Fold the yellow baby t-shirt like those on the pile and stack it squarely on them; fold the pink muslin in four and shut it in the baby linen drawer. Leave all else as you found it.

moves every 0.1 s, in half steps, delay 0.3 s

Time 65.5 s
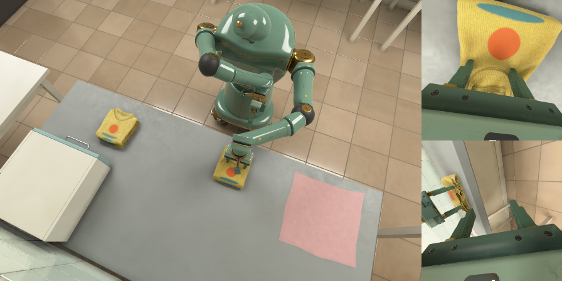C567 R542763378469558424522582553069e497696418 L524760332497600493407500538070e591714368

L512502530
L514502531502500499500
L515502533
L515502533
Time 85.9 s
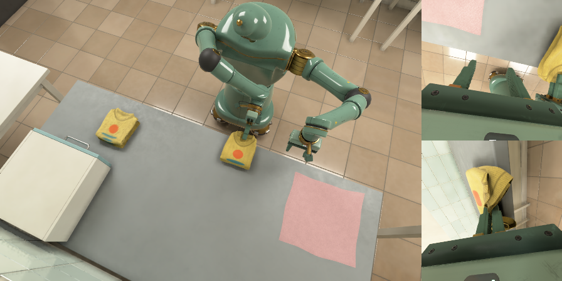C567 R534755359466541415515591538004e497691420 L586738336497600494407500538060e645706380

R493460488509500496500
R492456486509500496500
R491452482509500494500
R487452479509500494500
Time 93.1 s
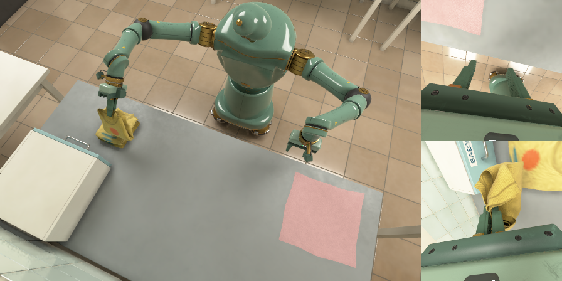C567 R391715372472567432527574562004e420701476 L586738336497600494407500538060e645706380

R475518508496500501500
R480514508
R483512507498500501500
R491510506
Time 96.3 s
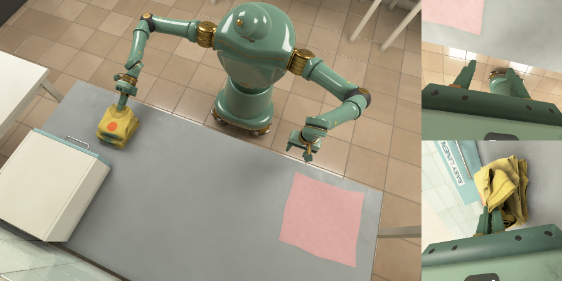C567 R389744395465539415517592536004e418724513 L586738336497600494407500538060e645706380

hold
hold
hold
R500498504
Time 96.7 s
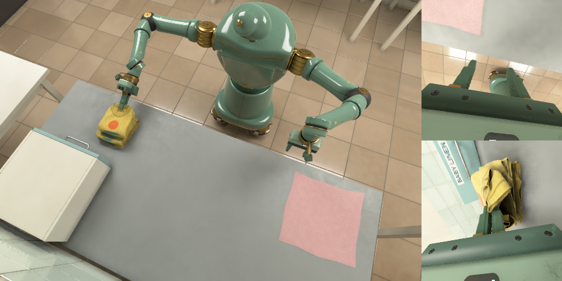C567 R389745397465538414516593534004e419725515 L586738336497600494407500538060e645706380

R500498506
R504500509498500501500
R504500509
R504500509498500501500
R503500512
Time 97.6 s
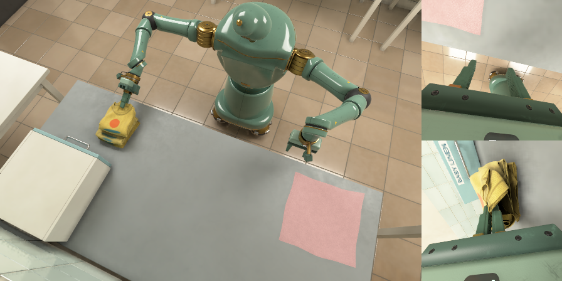C567 R390746399465537414515593533004e420725518 L586738336497600494407500538060e645706380

R498514505e503508503
R498512505e503508503
R497508499
R495502493
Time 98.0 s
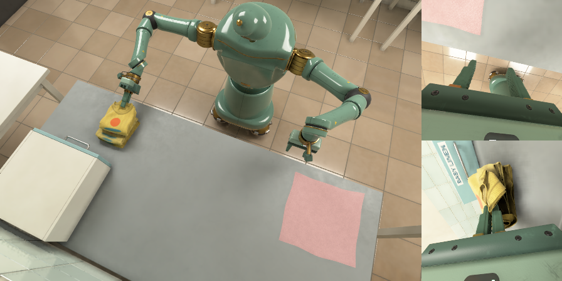C567 R390748401465536414515593533004e420726519 L586738336497600494407500538060e645706380

R493502488
R493500483
R493500483
R493498483
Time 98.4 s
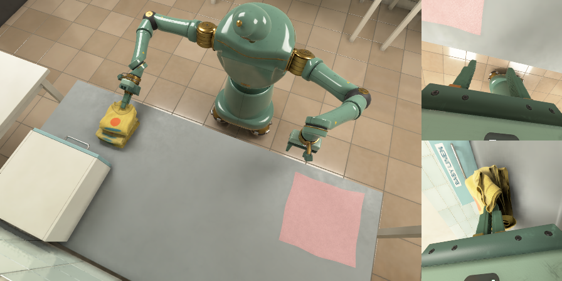C567 R389750401465536414515593533004e420727519 L586738336497600494407500538060e645706379

R494498485
R494498485
R495498487
R496498489
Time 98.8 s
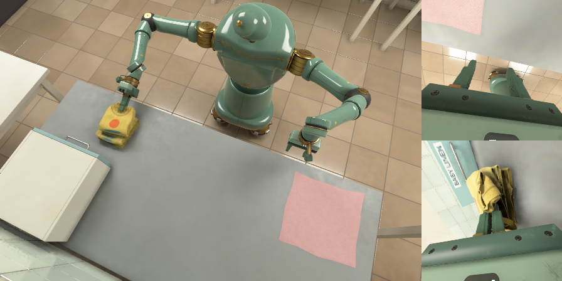C567 R388750397465536414515593533004e419726515 L586738336497600494407500538060e645706379

R496498489
R496498489
R496498491
R497498493
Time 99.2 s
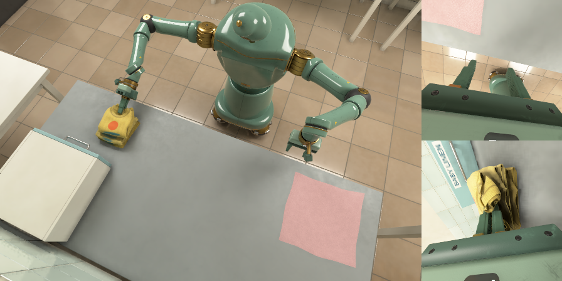C567 R387750394465536414515593533004e418725512 L586738336497600494407500538060e645706379

R498498494
R498498494
hold
hold
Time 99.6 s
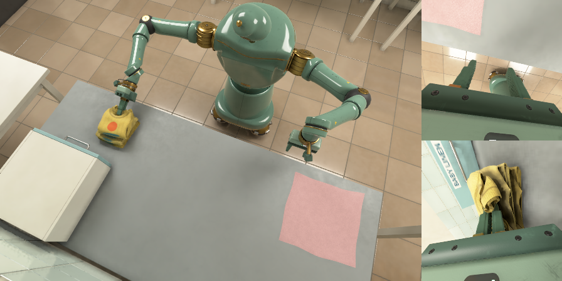C567 R386750392465536414515593533004e417725510 L586738336497600494407500538060e645706379

hold
R503492501500500500500
R502486499502500499500
R499482498504500499500
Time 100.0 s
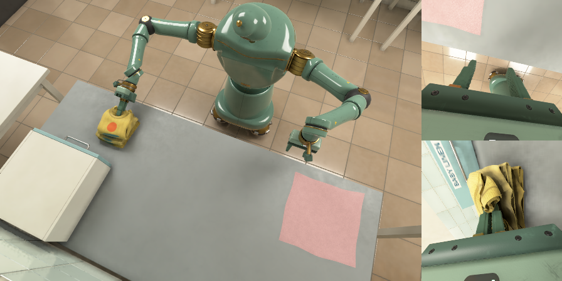C567 R385750391465536414515593533004e417725509 L586738336497600494407500538060e645706379

R499480496504500499500
R499476496504500499500
R499474496506500498500
R499472496506500498500
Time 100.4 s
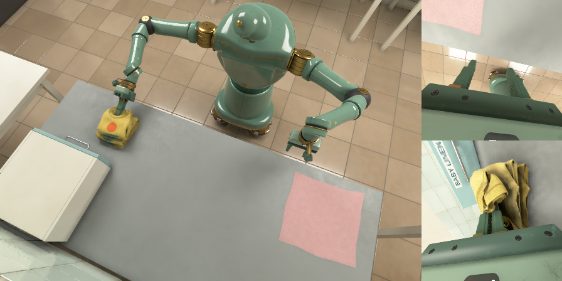C567 R385747390465538414516592535004e417724508 L586738336497600494407500538060e645706379

R500470494506500498500
R499470492507500497500e495482483
R496470491507500497500e496478480
R496468489507500497500
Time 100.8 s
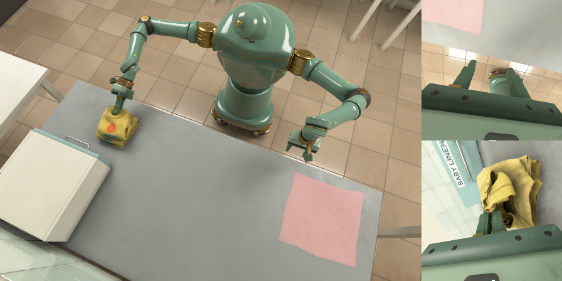C567 R385742389466542416518591539004e417723506 L586738336497600494407500538060e645706379

R496470489507500497500
R495468487508500499500
R493468483508500499500
R493468481509502496500
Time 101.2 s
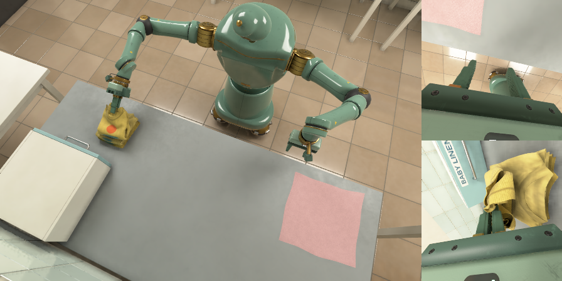C567 R384736387467548419520588544004e416719502 L586738336497600494407500538060e645706379

R492468480509502496500
R492470480507500497500
R491472478507500497500
R490472476509500496500
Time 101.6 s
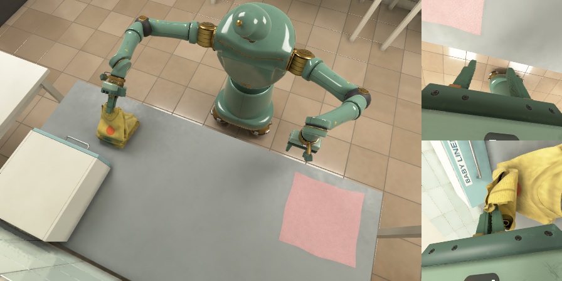C567 R383730383468554422522584549004e416715496 L586738336497600494407500538060e645706379

R490472476507500497500
R490474474506500498500
R489476472506500498500
R488478470
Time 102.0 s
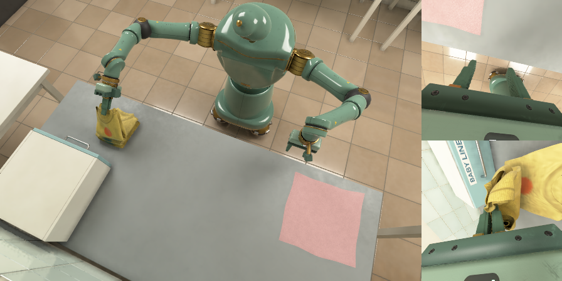C567 R381724378470560426524580555004e417710487 L586738336497600494407500538060e645706379

R488480470504502500500
R487482473
R491486478502500499500
R494494485502500499500
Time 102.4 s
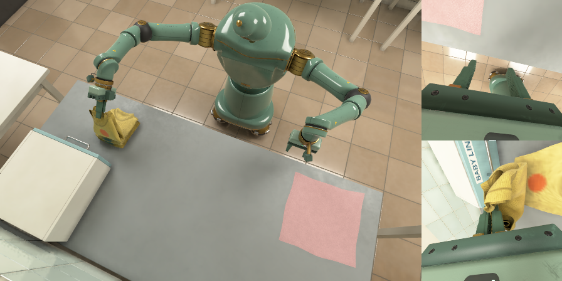C567 R378719372471563428525578557004e419705477 L586738336497600494407500538060e645706379

R497502493
R499510496
R500516500
R501516504
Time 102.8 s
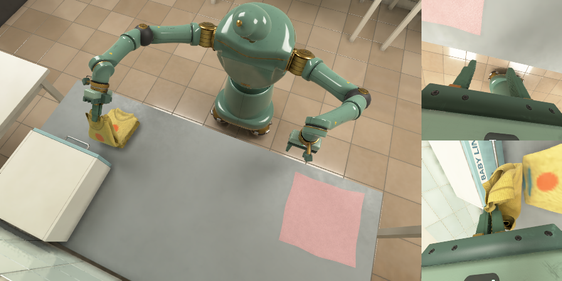C567 R376718367471564429526577559004e422703468 L586738336497600494407500538060e645706379

R502512506498500501500
R503510507496500501500
R504512509496500500500
R503516512496500501500
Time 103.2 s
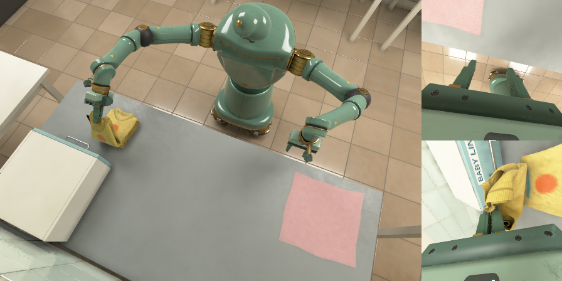C567 R376721367471564429526577559004e421704469 L586738336497600494407500538060e645706379

R505518513496500501500
R506518515494500502500
R507518517494500502500
R509518518493498503500
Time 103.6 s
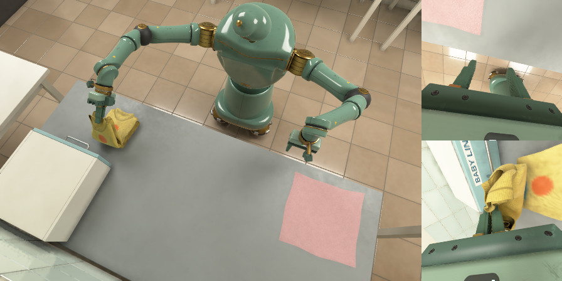C567 R377724369470561427525579556004e419707473 L586738336497600494407500538060e645706379

R509518518493498503500
R507518519492500501500
R508520520492500501500
R509520522493500503500
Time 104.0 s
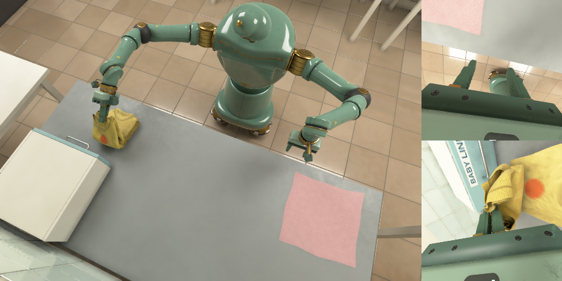C567 R378729372469557424523582552004e417710480 L586738336497600494407500538060e645706379

R509520522493500503500
R509518522493500503500
R510518524491500504500
R510518524493500503500
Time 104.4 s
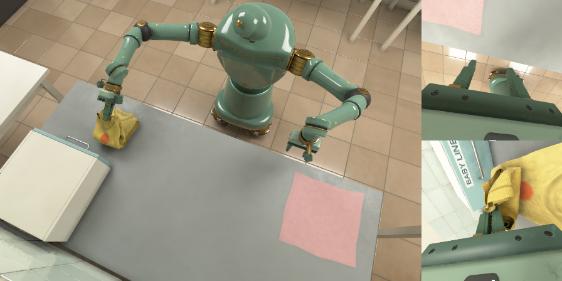C567 R380733376468552421521585547004e416714487 L586738336497600494407500538060e645706379

R510516524493498503500
R510514524494498502500
R510516526494500502500
R510514524494500502500
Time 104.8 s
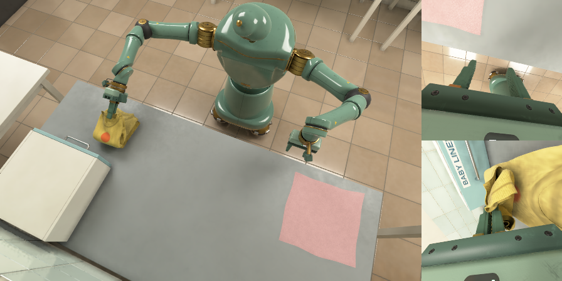C567 R382737381466547418519588542004e415718495 L586738336497600494407500538060e645706379

R509512522494500502500
R509512522494500502500
R511510522494500502500
R510508520
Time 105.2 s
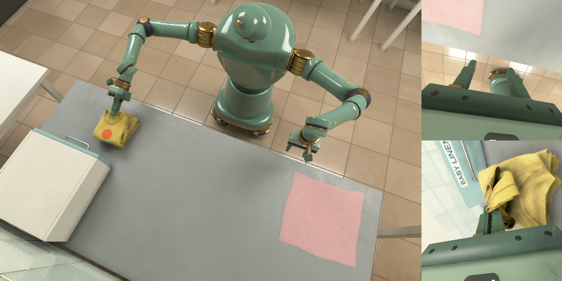C567 R384740386466543416518590539004e416721502 L586738336497600494407500538060e645706379

R507508517496500501500
R505506513
R505504513496500501500
hold
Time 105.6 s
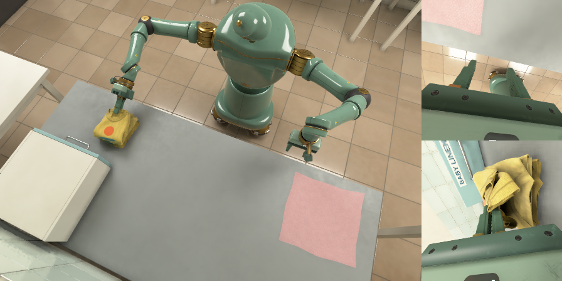C567 R386743390465539415516592536004e417723507 L586738336497600494407500538060e645706379

hold
hold
hold
R504498500
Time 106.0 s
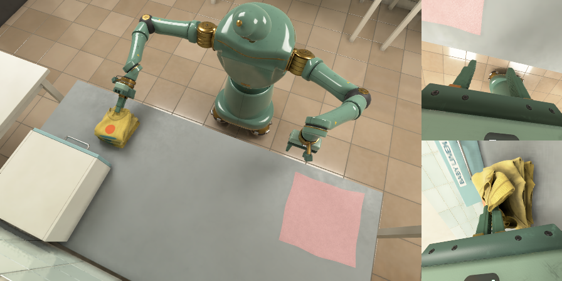C567 R386744392465538414516593534004e417724510 L586738336497600494407500538060e645706379

R506500498
R507502497
R507502497498500501500
R507502497
R507502497
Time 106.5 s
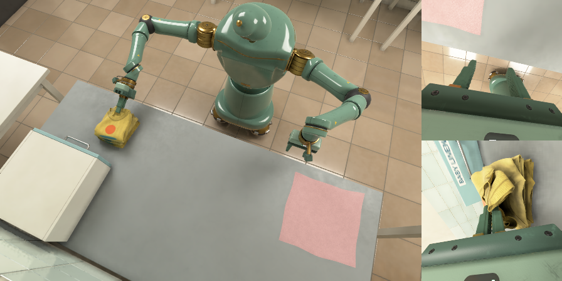C567 R387744391465538414516593534004e417724510 L586738336497600494407500538060e645706379

R507502495
R505504496498500501500
R503506497
R502508499
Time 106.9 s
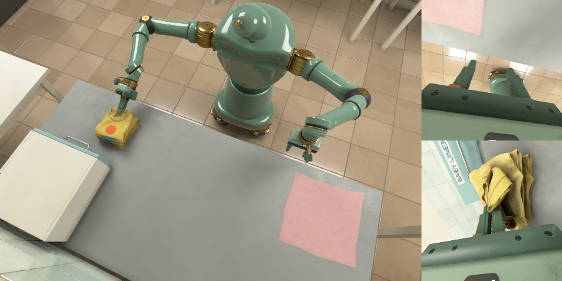C567 R388745390465537414515593534004e417724509 L586738336497600494407500538060e645706379

R497508499
R496508500
R494508502
R493506503
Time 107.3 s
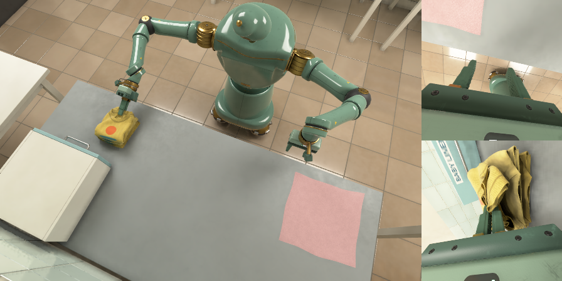C567 R389747390465536414515593533004e417724508 L586738336497600494407500538060e645706379

R491506504498500501500
R493504503
R493502503
R493502503
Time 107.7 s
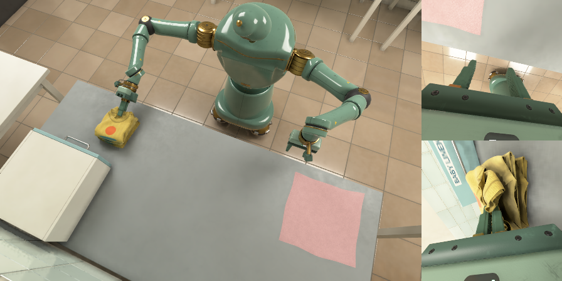C567 R387748390465536414515593533004e417725508 L586738336497600494407500538060e645706379

R493502505
R493500505
hold
hold
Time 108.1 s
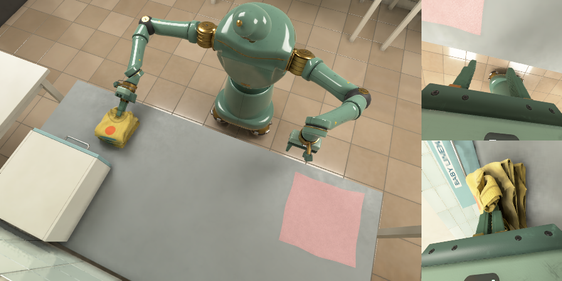C567 R386750390465536414515593533004e417725508 L586738336497600494407500538060e645706379

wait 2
R500496500500500500514
R499492498500500500518
R499492498
R499492498500500500512
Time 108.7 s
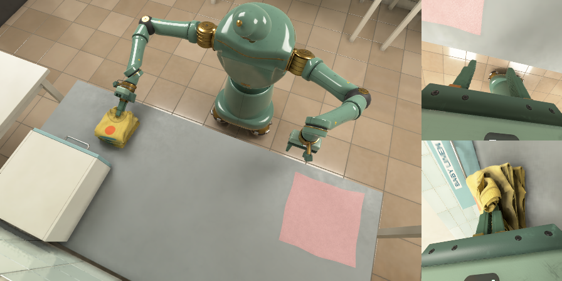C567 R385750390465536414515593533004e417725508 L586738336497600494407500538060e645706379

R499486498
R499490498500500500511
R499486498
R500490500
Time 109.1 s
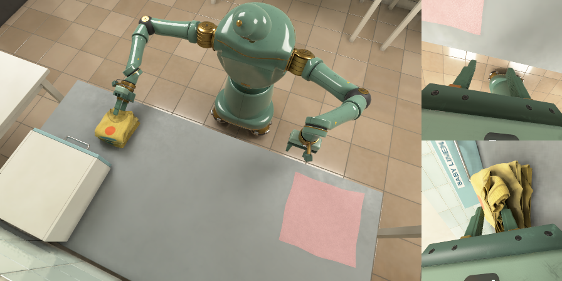C567 R385747390465535413515593532033e417724508 L586738336497600494407500538060e645706379

R502490506
R505496513
R507498519
R508500520
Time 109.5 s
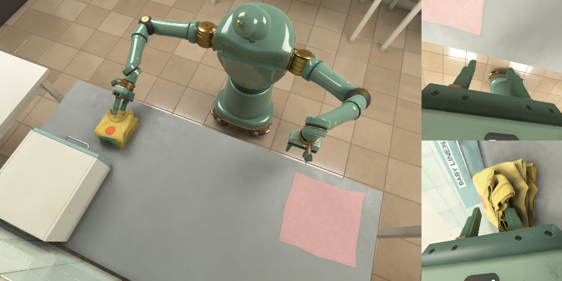C567 R385746389465536414515593532044e417724508 L586738336497600494407500538060e645706379

R511500523
R511498528
R512498530
R512498530
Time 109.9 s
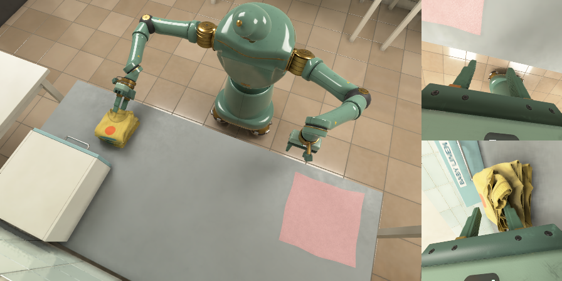C567 R386745392464536414515593532044e418725511 L586738336497600494407500538060e645706379

R512498530
R514496531
R512496530e513510527
R511496528
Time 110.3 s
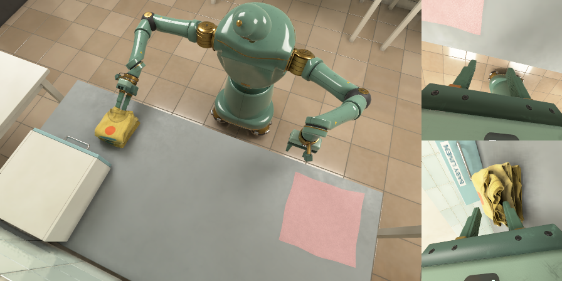C567 R388745398464535414515593532044e420726517 L586738336497600494407500538060e645706379

R510496524
R511494522
R508496520
R506498515
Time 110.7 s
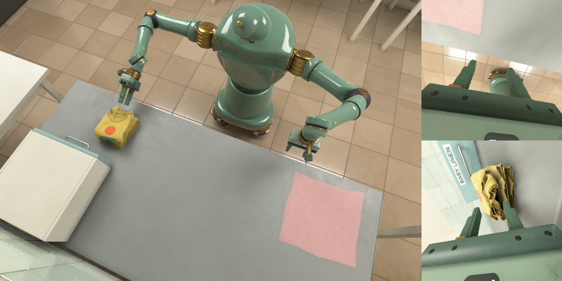C567 R391745405464536414515593532044e422727523 L586738336497600494407500538060e645706379

R503498507
hold
hold
hold
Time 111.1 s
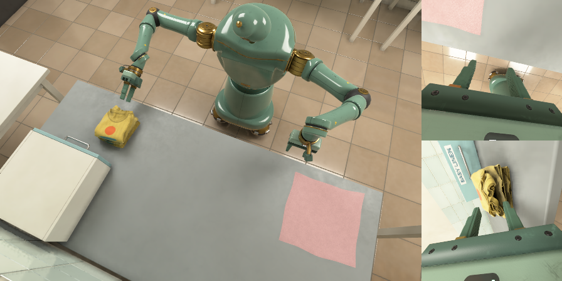C567 R392744409465536414515593532044e424728527 L586738336497600494407500538060e645706379

R500494500502502495500
R500492500503506490503
R500490500504508488500
R499486498505508485495
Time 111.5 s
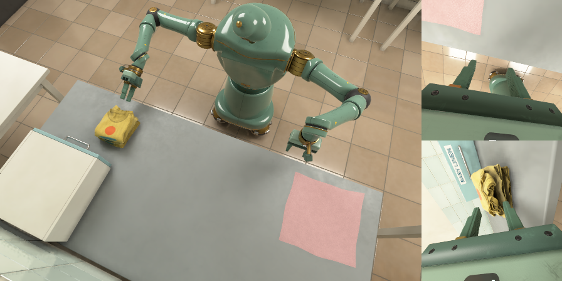C567 R393744409465537414517593533044e424728527 L586738336497600494407500538060e645706379

R501486497506510483500
R501486497506510483500
R500486496507512480500
R500484496506512478500
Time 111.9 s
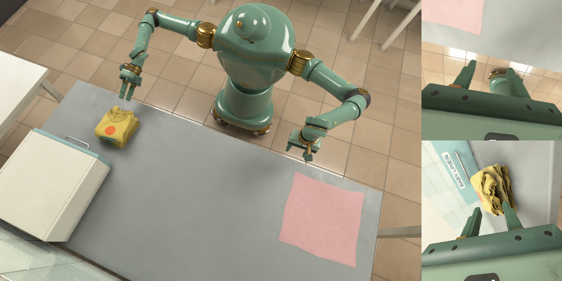C567 R392742408464542417527590534042e423727525 L586738336497600494407500538060e645706379

R498484494508514477500
R498484494509514475497
R498484494509516473507
R500486494509516473500
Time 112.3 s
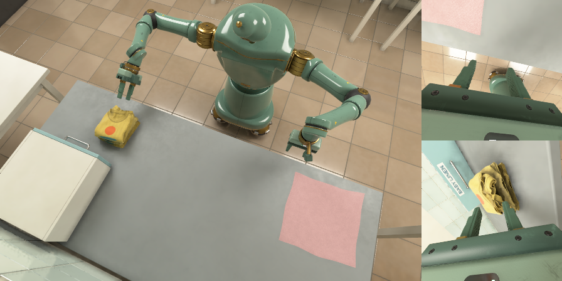C567 R392739407464552422543583535042e421726521 L586738336497600494407500538060e645706379

R499488492509516473500
R499490492510518470497
R499490492510518470507
R498492490510518470500
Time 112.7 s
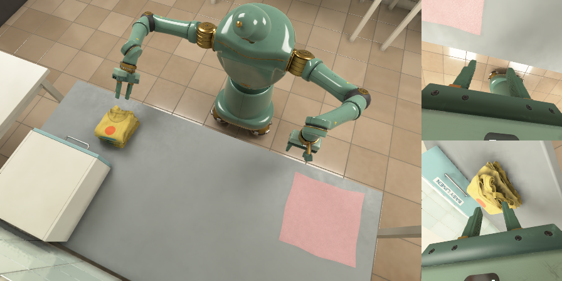C567 R392736406467564430563570534039e418723513 L586738336497600494407500538060e645706379

R498494490510520472500
R498498490511524474500
R496500489511528478500
R495500487512530480496
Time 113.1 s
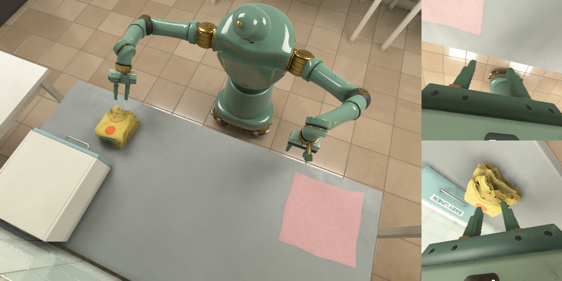C567 R392735404474575439581551529036e416721504 L586738336497600494407500538060e645706379

R496500484513530480500
R496502484513530478500
R496504484511530478500
R494506485512530480500
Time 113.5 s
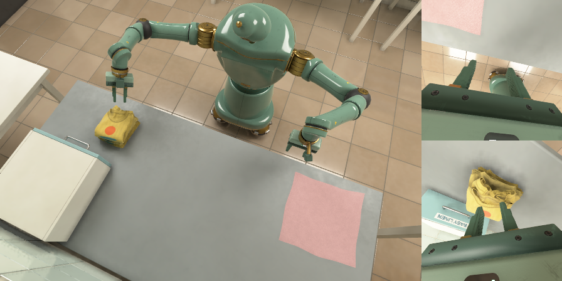C567 R391735401476584451593535514032e415717494 L586738336497600494407500538060e645706379

R496506484512528482500
R497504486512528482497
R496504489510528481500
R496506489510526481500
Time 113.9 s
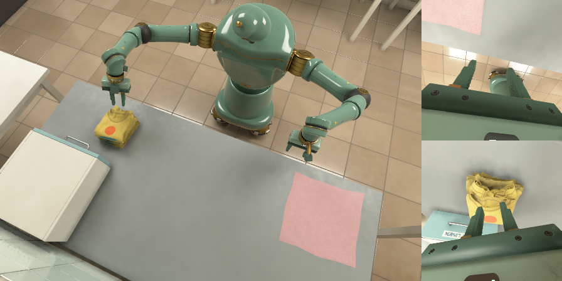C567 R390736397481591463598518495032e416714483 L586738336497600494407500538060e645706379

R498508490509524484500
R499508492509522486500
R498514494509516490500
R499518496507510495497
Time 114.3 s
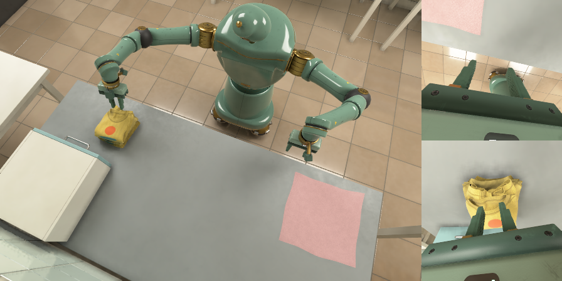C567 R389737395488596474597506476029e418711473 L586738336497600494407500538060e645706379

R499524496506508498500
R499528498505506496500
R501530497505506496500
R501528497504506499500
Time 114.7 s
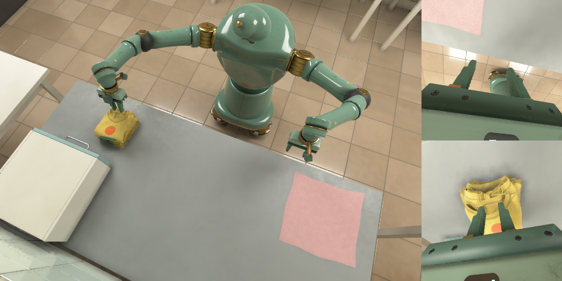C567 R388741393492598481594501466026e420710467 L586738336497600494407500538060e645706379

R499522498504504499500
R500518500504504499500
R500510500
R501502502500500500500
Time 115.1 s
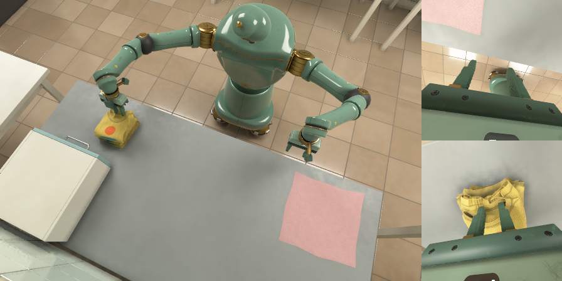C567 R388747392493599484592500462026e421712464 L586738336497600494407500538060e645706379

hold
hold
R500502500
R500506500
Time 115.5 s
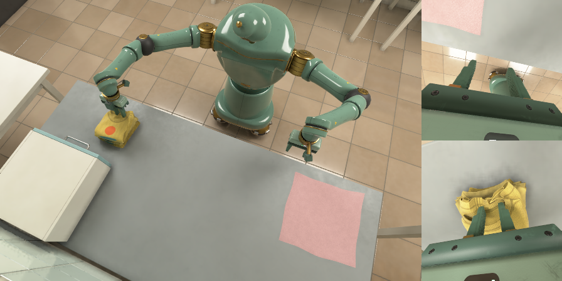C567 R388749392494599486592500461026e421713463 L586738336497600494407500538060e645706379

R501508502
R501506502
R501504502
R500502500500500500505
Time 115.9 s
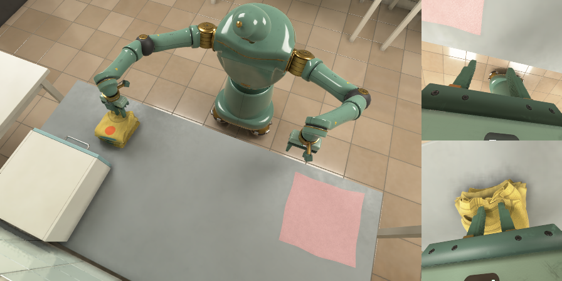C567 R388750392494599486592500461026e421713463 L586738336497600494407500538060e645706379

hold
hold
hold
R501502502500500500505
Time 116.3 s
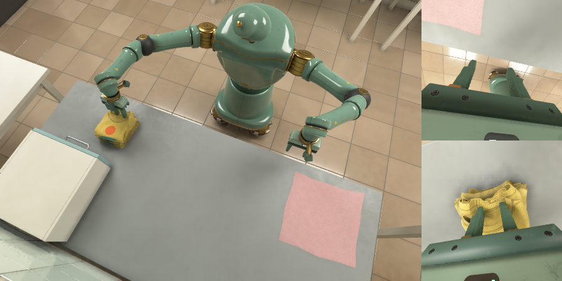C567 R388751392494599486592500461031e421714464 L586738336497600494407500538060e645706379

hold
R500500500500500500505
hold
R500502500500500500506
R501502502
